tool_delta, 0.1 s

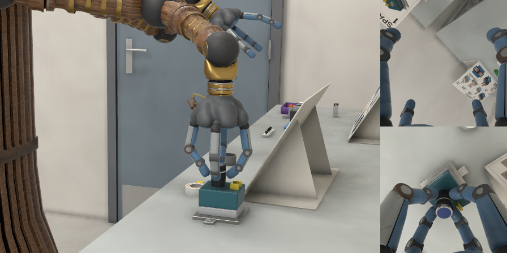R 71 384 1430, 0 100 0, 98 0 -18, 37, tips 0 -28 178, 28 0 178, 0 29 178, -28 0 178. L 216 153 2110, 76 64 -14, -62 77 15, 195, tips 0 110 179, 110 0 179, 0 -110 179, -110 0 179. Camera 1341, 0 19 98, 100 -2 0

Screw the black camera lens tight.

R500500500500500455501t500500500i501500500m500501501r499500500 L500500500t500500500i500500500m500500500r500500500
